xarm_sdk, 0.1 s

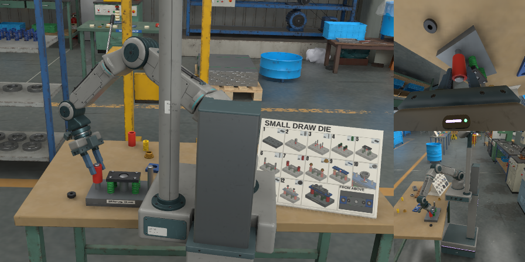R 250 472 107, -19 -43 -88, 92 -39 0, 33. Base. Camera -1068 -55 809, 92 13 -37, 15 -99 3
arm.set_servo_cartesian([250.3, 472.1, 106.8, -179.7, 28.0, 67.0])
arm.set_gripper_position(258)
base.move(0.0, 0.0, 0.0)

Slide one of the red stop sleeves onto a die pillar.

arm.set_servo_cartesian([249.4, 471.3, 90.6, -179.7, 27.9, 67.0])
arm.set_gripper_position(181)
base.move(0.2, 0.1, 0.0)
